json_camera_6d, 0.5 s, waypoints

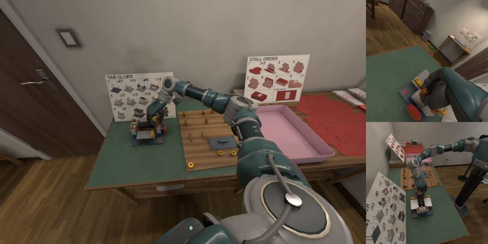R -141 6 668, -1 73 68, -91 28 -31, 11, tips 15 33 124, 24 59 126, 6 59 125, -10 42 60, -21 40 54. Base. Head -30 47. Camera 620, 0 -68 -73
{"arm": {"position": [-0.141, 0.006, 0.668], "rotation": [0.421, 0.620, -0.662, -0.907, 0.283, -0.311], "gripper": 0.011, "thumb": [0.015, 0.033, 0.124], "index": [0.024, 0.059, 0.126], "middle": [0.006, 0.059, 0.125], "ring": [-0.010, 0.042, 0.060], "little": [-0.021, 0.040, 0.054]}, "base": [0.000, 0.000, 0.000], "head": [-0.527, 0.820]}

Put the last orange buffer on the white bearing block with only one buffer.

{"arm": {"position": [-0.142, 0.016, 0.678], "rotation": [0.421, 0.620, -0.661, -0.907, 0.283, -0.312], "gripper": 0.000, "thumb": [0.016, 0.037, 0.123], "index": [0.023, 0.056, 0.125], "middle": [0.006, 0.057, 0.124], "ring": [-0.010, 0.042, 0.060], "little": [-0.021, 0.040, 0.054]}, "base": [0.000, 0.000, 0.000], "head": [-0.527, 0.820]}
